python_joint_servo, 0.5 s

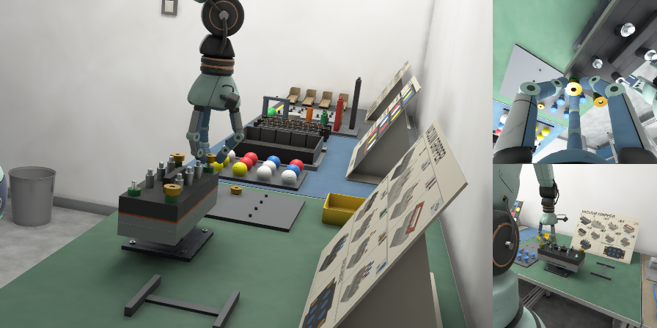R joints -8 21 110 -1 41 -166, 439 61 142, 0 0 -100, -100 9 0, 20, tips 0 -20 146, 15 8 146, -15 8 146. Torso joints 275. Base. Camera 529 -1017 401, -2 97 -24, 99 4 10
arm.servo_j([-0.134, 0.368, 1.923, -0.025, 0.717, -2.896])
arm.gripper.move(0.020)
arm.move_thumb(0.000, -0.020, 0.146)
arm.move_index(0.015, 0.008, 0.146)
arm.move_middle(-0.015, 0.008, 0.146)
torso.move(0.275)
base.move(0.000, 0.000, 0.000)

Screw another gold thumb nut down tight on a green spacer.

arm.servo_j([-0.134, 0.379, 1.925, -0.024, 0.704, -2.787])
arm.gripper.move(0.005)
arm.move_thumb(0.000, -0.007, 0.140)
arm.move_index(0.001, -0.001, 0.138)
arm.move_middle(-0.002, -0.002, 0.139)
